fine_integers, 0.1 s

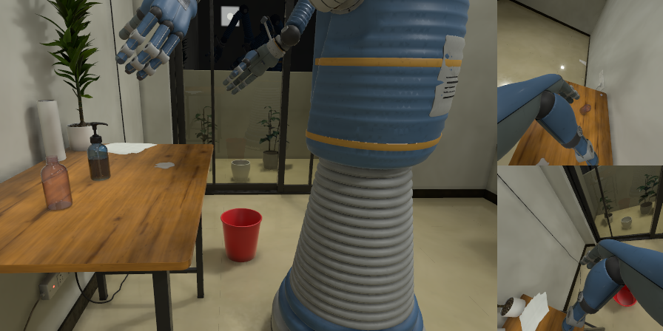R 651 10 1025, 32 74 -59, 78 -56 -28, 154, tips 26 -17 196, 37 167 199, 7 168 200, -22 168 194. L 422 627 1135, 59 50 -64, 80 -46 39, 154, tips 26 17 196, 37 -167 199, 7 -168 200, -22 -169 194. Camera -422 1088 1100, 63 -71 -30, -74 -67 2
65052,963,102491,-21594,-9232,-8690,15360,2631,-1722,19640,3712,16702,19851,695,16783,19960,-2208,16840,19372,42199,62734,113484,-22708,-15974,-13043,15360,2641,1727,19639,3708,-16703,19851,700,-16764,19956,-2208,-16856,19366

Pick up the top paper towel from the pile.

65063,945,102537,-21594,-9232,-8690,15360,2631,-1622,19640,3712,16602,19851,695,16683,19960,-2208,16740,19372,42246,62722,113507,-22708,-15974,-13043,15360,2641,1627,19639,3708,-16602,19851,700,-16664,19956,-2208,-16756,19366
